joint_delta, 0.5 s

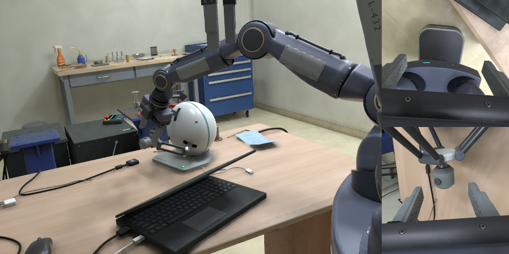R joints 7 61 -13 43 -19 41 113, 756 -396 913, 49 -21 -85, -75 40 -53, 65. L joints -58 28 -17 65 -7 102 41, 377 -22 1222, 0 0 -100, 0 -100 0, 110. Torso joints 505. Camera 184 670 1262, 35 -89 -27, -94 -34 -8

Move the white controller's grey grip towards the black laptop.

R508519503476503503494500
